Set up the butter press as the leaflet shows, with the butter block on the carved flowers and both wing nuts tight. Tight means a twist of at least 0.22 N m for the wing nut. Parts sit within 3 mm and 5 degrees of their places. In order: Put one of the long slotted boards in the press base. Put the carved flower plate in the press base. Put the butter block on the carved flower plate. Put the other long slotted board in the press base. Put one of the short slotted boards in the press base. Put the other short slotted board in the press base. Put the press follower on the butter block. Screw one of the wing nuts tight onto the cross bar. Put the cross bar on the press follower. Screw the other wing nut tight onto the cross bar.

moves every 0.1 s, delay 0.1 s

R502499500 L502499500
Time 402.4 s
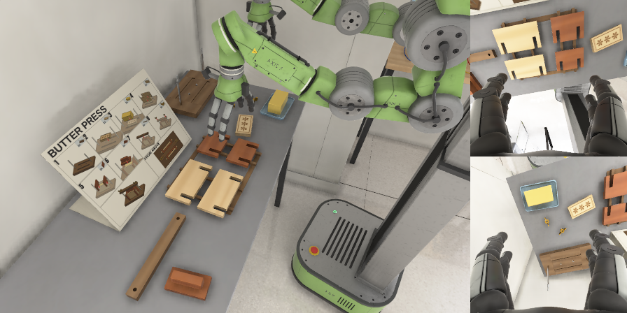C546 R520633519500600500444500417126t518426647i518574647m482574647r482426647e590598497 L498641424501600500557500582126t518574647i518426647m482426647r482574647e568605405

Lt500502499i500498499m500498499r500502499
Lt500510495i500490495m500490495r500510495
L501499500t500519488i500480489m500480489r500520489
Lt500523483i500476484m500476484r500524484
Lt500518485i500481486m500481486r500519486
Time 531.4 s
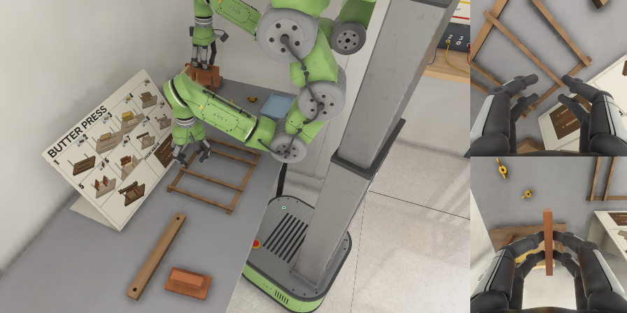C546 R469651512497600494463493407005t519490646i518511646m482511646r482490645e542611496 L463679419500600502408501460040t519529646i518473646m482473647r482527647e536641404

R485497506503498499500 L489500463499482500500
R485498505503499499500 L491499463499483500500i500499500
R485498506502499500500 L492499462499484500500
R485499505501499500500 L493499461499485501500
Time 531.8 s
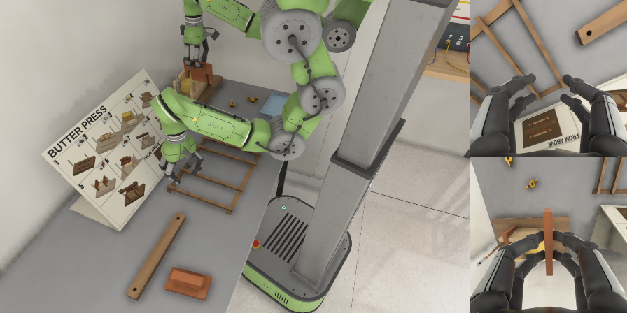C546 R462651515500600498465498406005t519490646i518511646m482511646r482490645e535608498 L458679403500600501421501438042t519529647i518471647m482471647r482529647e532640406

R485500505 L495500461499487501500
R486500504 L498501461499488500500
R488500504 L500500460499488500500
R489500503 L501500461499489500500
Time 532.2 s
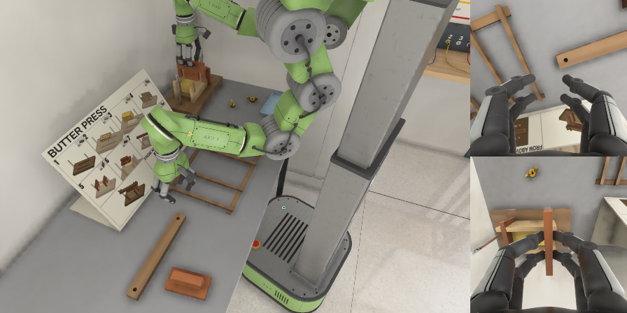C546 R456651517500600499465499406005t519490646i518511646m482511646r482490645e529606499 L456679386500600501435501424042t519529647i518471647m482471647r482529647e527641406

R491500503 L502499461499489500500
R492500503 L503498461499489500500
R493501502 L506498461499490500500
R495502502 L509498461499491501500
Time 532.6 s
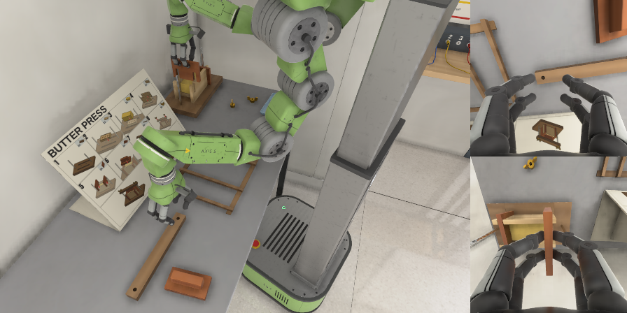C546 R451652518500600499465499406005t519490646i518511646m482511646r482490645e525604500 L456679369500600501448501414042t519529647i518471647m482471647r482529647e521641403

R496502502 L512497461499491501500
R498501502 L515497462500492500500
R500501501 L516498462500492500500
R501502500 L517499463499492500500
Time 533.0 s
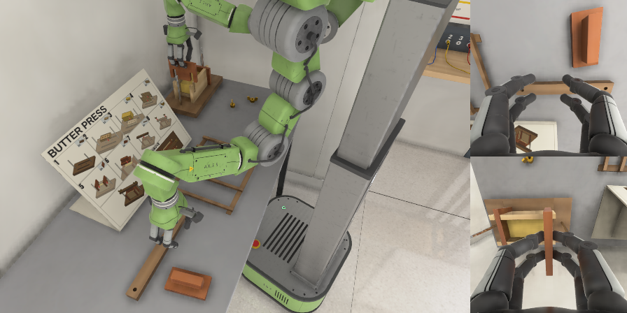C546 R449653519500600499465499406005t519490646i518511646m482511646r482490645e524604501 L461679352499600502460501409042t519529647i518471647m482471647r482529647e518640398

R501501500 L517499464499492499500
R501501500 L515498466499493499500
L512498470499494500500
L510499477499495500500
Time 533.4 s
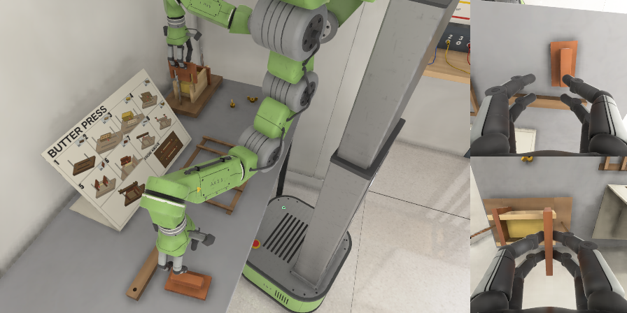C546 R449654519500600499465499406005t519490646i518511646m482511646r482490645e524604501 L467679337500600501470501405042t519529647i518471647m482471647r482529647e515639392

L508499484499497500500
R501500501 L505498490499498500500
L503499496
L502499499
